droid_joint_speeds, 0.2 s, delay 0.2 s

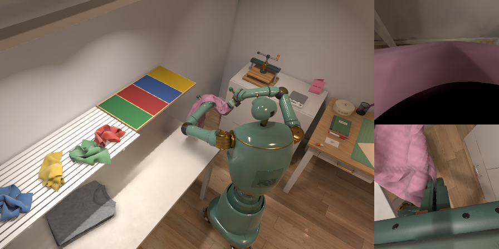R joints 127 4 -94 97 116 -99 87, 517 66 1004, 45 7 -89, 55 -81 22, 3. L joints 74 40 -58 99 64 -106 109, 672 275 867, 62 23 -75, 45 -88 11, 33. Torso joints 205. Base. Camera -927 742 2302, 69 -17 -70, -16 -98 8

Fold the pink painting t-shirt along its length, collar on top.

[0.04, 0.00, 0.02, -0.03, 0.01, -0.01, -0.01, 0.96, 0.00, 0.02, 0.02, 0.00, 0.05, 0.01, -0.02, 0.70, 0.000, 0.000, 0.000, 0.00]
